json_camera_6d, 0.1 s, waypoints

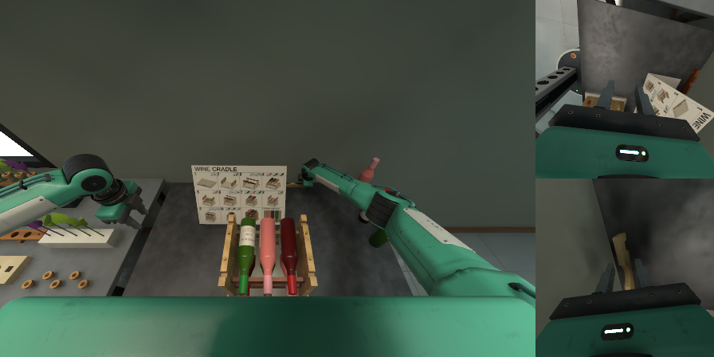R 203 30 1014, 0 38 93, -1 93 -38, 38. L -398 125 557, 0 65 76, -2 -76 65, 38. Base. Head 0 49. Camera 826, 0 -65 -76
{"right": {"position": [0.203, 0.030, 1.014], "rotation": [1.000, 0.006, 0.000, -0.005, 0.926, -0.379], "gripper": 0.038}, "left": {"position": [-0.398, 0.125, 0.557], "rotation": [-1.000, 0.014, -0.011, -0.018, -0.760, 0.649], "gripper": 0.038}, "base": [0.000, 0.000, 0.000], "head": [-0.001, 0.860]}

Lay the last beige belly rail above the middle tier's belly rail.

{"right": {"position": [0.203, 0.032, 1.021], "rotation": [1.000, 0.000, 0.005, 0.002, 0.928, -0.372], "gripper": 0.038}, "left": {"position": [-0.398, 0.125, 0.556], "rotation": [-1.000, 0.013, -0.012, -0.017, -0.760, 0.649], "gripper": 0.038}, "base": [0.000, 0.000, 0.000], "head": [0.008, 0.870]}
